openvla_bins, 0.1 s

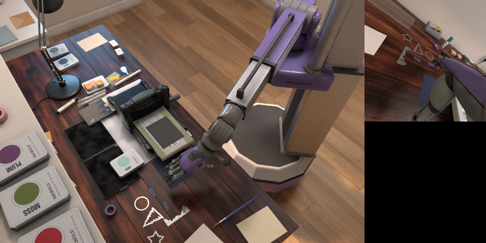R 34 201 1145, 4 61 79, -93 31 -20, 93, tips 14 -37 105, 21 131 99, 4 132 103, -13 132 99, -32 124 77. Camera 1084, -1 -62 -78

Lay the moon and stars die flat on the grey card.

133 145 125 128 128 128 255 128 128 128 128 128 128 128 128 128 128 128 128 128 128 128
